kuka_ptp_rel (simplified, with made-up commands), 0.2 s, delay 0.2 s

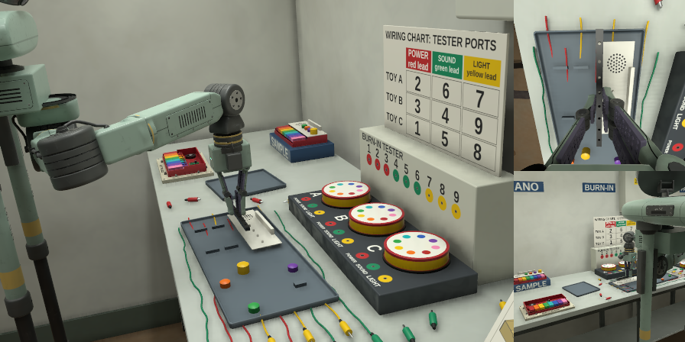R joints 83 98 -81 122 -79 93 -53, 603 -148 70, 0 -1 -100, 100 5 0, 10. Torso joints 618. Base. Camera 420 -1267 522, 20 93 -31, 97 -24 -9

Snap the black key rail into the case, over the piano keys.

PTP_REL {A1 -7.02, A2 0.94, A3 0.28, A4 2.57, A5 0.97, A6 -0.96, A7 9.59}
GRIP(6.3)
